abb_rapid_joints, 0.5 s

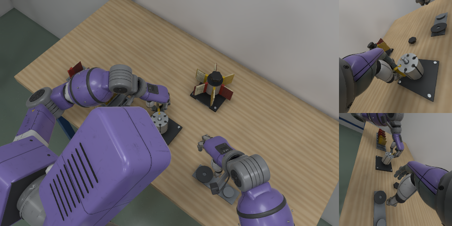R joints 95 58 -42 124 92 -80 1, 441 -141 1002, 1 2 -100, 51 86 2, 73, tips 15 3 125, 24 91 126, 6 91 125, -10 40 66. L joints 82 43 -39 116 63 -82 10, 519 112 922, 3 -1 -100, -73 69 -3, 0, tips 15 -41 123, 23 -52 125, 7 -53 125, -10 -43 55. Torso joints 355. Base. Camera 115 -203 1852, 39 26 -88, 60 -80 3
T_ROB_R: MoveAbsJ [95.1,58.4,-41.7,124.1,92.0,-80.1,0.9], vmax, fine, tool0;
T_ROB_R: g_MoveTo 73.3;
T_ROB_R: Set_thumb [14.9,3.0,124.7];
T_ROB_R: Set_index [23.8,91.3,125.5];
T_ROB_R: Set_middle [6.4,91.3,125.2];
T_ROB_R: Set_ring [-10.1,40.3,66.3];
T_ROB_L: MoveAbsJ [81.8,42.7,-39.3,116.0,62.6,-81.7,10.0], vmax, fine, tool0;
T_ROB_L: g_MoveTo 0.0;
T_ROB_L: Set_thumb [15.0,-40.6,123.4];
T_ROB_L: Set_index [23.3,-52.1,125.1];
T_ROB_L: Set_middle [6.6,-52.5,124.8];
T_ROB_L: Set_ring [-10.1,-43.2,55.4];
Set_torso [354.8];
Set_base [0.0,0.0,0.0];

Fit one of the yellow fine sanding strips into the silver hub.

T_ROB_R: MoveAbsJ [95.1,58.3,-41.8,124.1,91.9,-80.1,0.9], vmax, fine, tool0;
T_ROB_R: g_MoveTo 73.5;
T_ROB_R: Set_thumb [15.0,2.7,124.7];
T_ROB_R: Set_index [23.7,91.0,124.8];
T_ROB_R: Set_middle [6.4,91.9,125.2];
T_ROB_R: Set_ring [-10.2,40.3,66.5];
T_ROB_L: MoveAbsJ [80.5,43.2,-39.7,122.8,52.5,-87.8,29.0], vmax, fine, tool0;
T_ROB_L: g_MoveTo 10.0;
T_ROB_L: Set_thumb [15.2,-32.3,123.7];
T_ROB_L: Set_index [24.2,-62.0,125.0];
T_ROB_L: Set_middle [6.2,-61.9,124.4];
T_ROB_L: Set_ring [-10.1,-41.0,62.1];
Set_base [0.1,0.1,0.0];
